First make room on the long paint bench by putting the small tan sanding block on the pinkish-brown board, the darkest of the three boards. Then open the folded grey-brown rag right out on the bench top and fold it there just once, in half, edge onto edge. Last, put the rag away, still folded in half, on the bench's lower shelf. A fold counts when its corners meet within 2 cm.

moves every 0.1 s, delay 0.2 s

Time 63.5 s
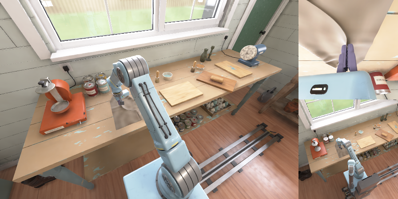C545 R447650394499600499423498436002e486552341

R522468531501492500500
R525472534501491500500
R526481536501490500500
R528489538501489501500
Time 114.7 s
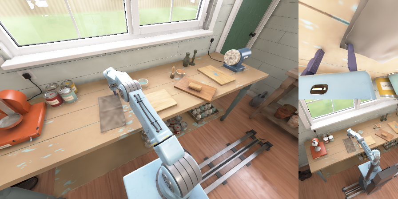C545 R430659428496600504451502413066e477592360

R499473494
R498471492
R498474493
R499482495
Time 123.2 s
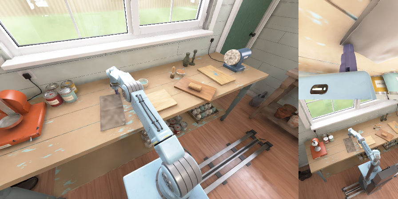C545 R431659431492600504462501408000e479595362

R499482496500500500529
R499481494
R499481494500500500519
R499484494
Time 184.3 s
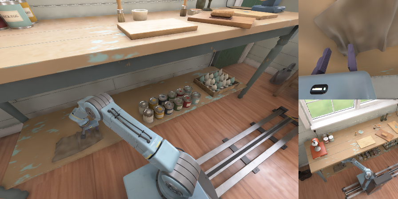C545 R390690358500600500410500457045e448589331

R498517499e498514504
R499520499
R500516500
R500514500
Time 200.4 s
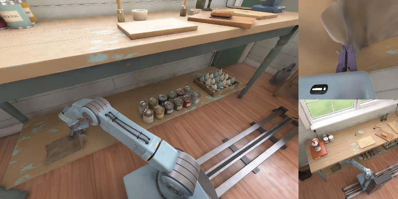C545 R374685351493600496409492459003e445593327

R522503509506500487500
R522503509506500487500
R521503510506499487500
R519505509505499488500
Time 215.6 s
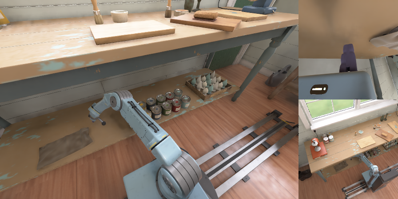C545 R382697387455588513474501403000e464603354

R498494474499484497500
R498494471499483497500
R498495470499482497500
R497497470500482497500
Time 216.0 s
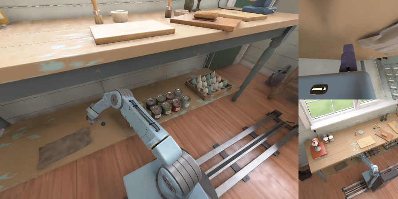C545 R381695378457590504492501400000e466601354

R496500470500482497500
R496502473500483498500
R497505477500485498500
R498506484500490499500
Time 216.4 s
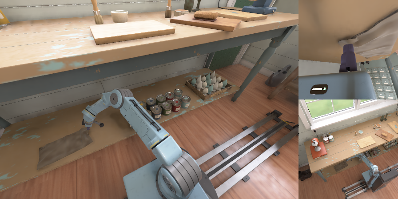C545 R380694365461592493518500402000e465600353

R499508490500494499500
R499510494
R498512497
R499508499
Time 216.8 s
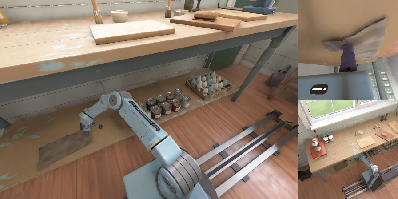C545 R379696358465593487534500406000e463603353

hold
hold
hold
hold
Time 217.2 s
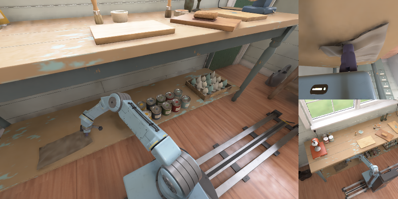C545 R379700357465593487535500406000e462605352

R500501500
hold
R499501500
R499501500
R500502500
R500502500
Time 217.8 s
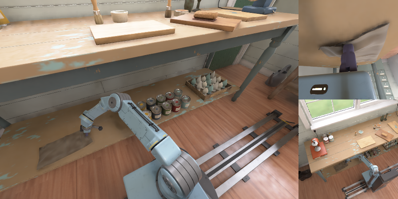C545 R379700357465593487535500406000e462606352

hold
R499501500
R499502500
hold
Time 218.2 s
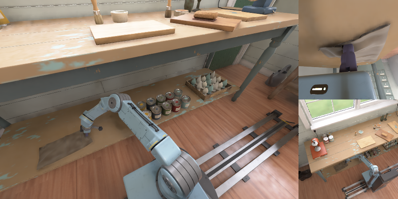C545 R378700357465593487535500406000e462606352

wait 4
R500501499
hold
R500502500
hold
hold
R500501499
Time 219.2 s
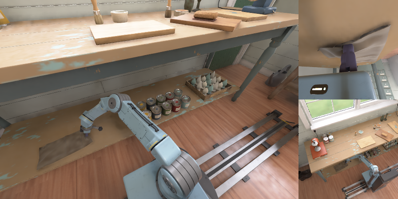C545 R378701357465593487535500406000e462606352

R502501494
R504502488
R506502485
R506501485
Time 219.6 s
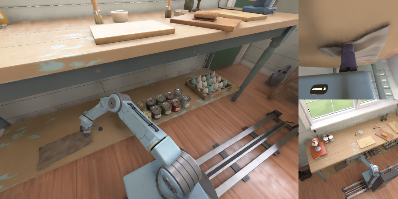C545 R379701356465593487535500406000e462606352

R506501485
R506502485
R506502486
R505501487
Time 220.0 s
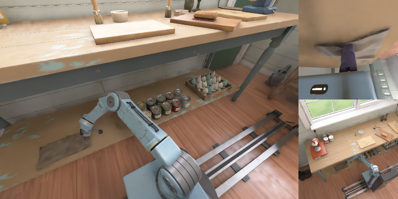C545 R381701349465593487535500406000e461600350

R503501491
hold
hold
hold
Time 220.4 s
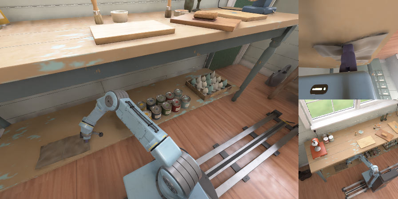C545 R383701344465593487535500406000e460598349

R500491500
R500483501500501500510
R499485501500506499507
R499493501499511497508
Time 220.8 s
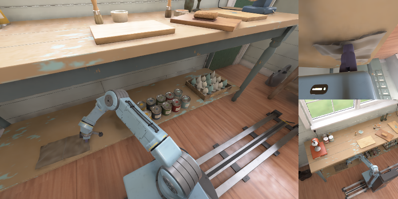C545 R383698344465593487535500406000e461597349

R498497500498515496500
R498498500498517495507
R497498500498517495500
R497498500498517495504
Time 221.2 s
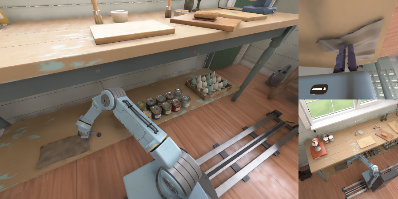C545 R383695345467594491517497402009e459592345

R497499499498518495500
R496498499499518495504
R496498500499518495500
R497498500498518495504
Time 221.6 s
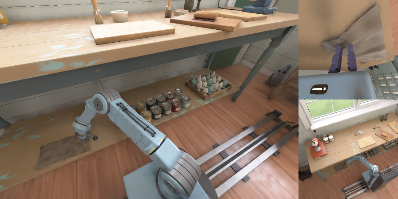C545 R381695344472596496490493401017e454589338

R497499500498518495500
R497499499499517495504
R497499499499517495500
R497499499498518495504
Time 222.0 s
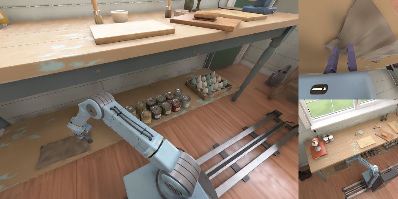C545 R380694344480598501461493408027e448589330

R497498499498518495500
R497498499498518495504
R497498499498517495500
R497499499498518495505
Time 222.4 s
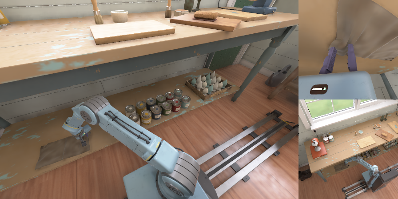C545 R378693344487599502440493420033e445589326

R497498499499518495500
R497499499499517495503
R497499499498516496500
R498499499498514497500
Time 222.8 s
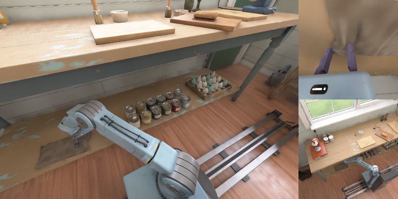C545 R377692343495600502418497442043e441593320

R498498498499510497500
R499499499500506498500
R500500500500503499500
hold
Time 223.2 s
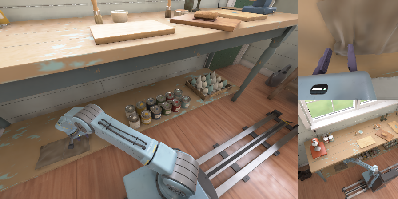C545 R376692343500600500410500456043e439595319

hold
R497507497
R494514494
R494517493
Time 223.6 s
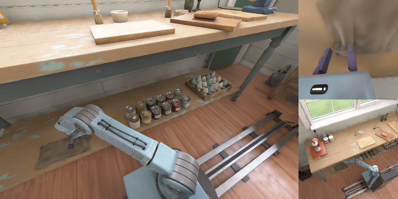C545 R376692343500600500410500457043e439595318

R496514496
R498513498
R499510500
R500506500
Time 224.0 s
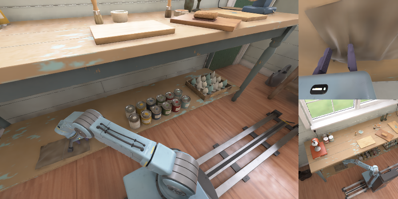C545 R374699340500600500410500457043e437602317

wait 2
R500500500
R500501500
R500502500
R500503500
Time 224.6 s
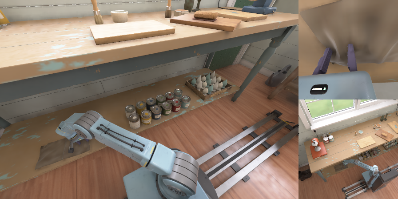C545 R374701340500600500410500457043e437604317

R500503500
R500503500
R500503500
hold
